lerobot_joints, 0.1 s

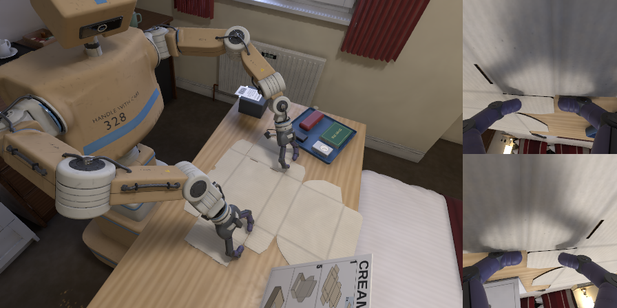R joints 106 15 -121 79 -43 -8 69, 597 -144 6, 52 16 -84, 0 98 18, 45, tips 0 -31 129, 0 31 131. L joints 104 21 -126 64 -33 10 45, 639 208 5, 47 -25 -84, 21 96 -17, 46, tips 0 31 129, 0 -31 130. Torso joints 380. Base. Camera 644 -485 736, -23 64 -73, 91 41 7
{"right_j1.pos": 106.2, "right_j2.pos": 15.4, "right_j3.pos": -121.2, "right_j4.pos": 78.7, "right_j5.pos": -42.9, "right_j6.pos": -7.7, "right_j7.pos": 68.9, "right_grip.pos": 36, "right_thumb_x.pos": 0.0, "right_thumb_y.pos": -30.7, "right_thumb_z.pos": 129.0, "right_index_x.pos": 0.0, "right_index_y.pos": 31.2, "right_index_z.pos": 130.5, "left_j1.pos": 104.4, "left_j2.pos": 20.7, "left_j3.pos": -126.2, "left_j4.pos": 63.9, "left_j5.pos": -32.9, "left_j6.pos": 10.4, "left_j7.pos": 45.0, "left_grip.pos": 36, "left_thumb_x.pos": 0.0, "left_thumb_y.pos": 30.9, "left_thumb_z.pos": 128.7, "left_index_x.pos": 0.0, "left_index_y.pos": -31.3, "left_index_z.pos": 130.4, "t1.pos": 380.3, "forward.pos": 0.0, "left.pos": 0.0, "turn_left.pos": 0.0}

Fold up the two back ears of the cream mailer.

{"right_j1.pos": 106.7, "right_j2.pos": 17.2, "right_j3.pos": -121.3, "right_j4.pos": 82.5, "right_j5.pos": -42.7, "right_j6.pos": -9.2, "right_j7.pos": 69.2, "right_grip.pos": 37, "right_thumb_x.pos": 0.0, "right_thumb_y.pos": -31.7, "right_thumb_z.pos": 129.8, "right_index_x.pos": 0.0, "right_index_y.pos": 31.4, "right_index_z.pos": 131.0, "left_j1.pos": 105.2, "left_j2.pos": 23.0, "left_j3.pos": -125.4, "left_j4.pos": 69.7, "left_j5.pos": -33.5, "left_j6.pos": 7.0, "left_j7.pos": 46.7, "left_grip.pos": 37, "left_thumb_x.pos": 0.0, "left_thumb_y.pos": 31.8, "left_thumb_z.pos": 129.7, "left_index_x.pos": 0.0, "left_index_y.pos": -31.9, "left_index_z.pos": 130.6, "t1.pos": 378.7, "forward.pos": 0.1, "left.pos": -0.1, "turn_left.pos": 0.0}
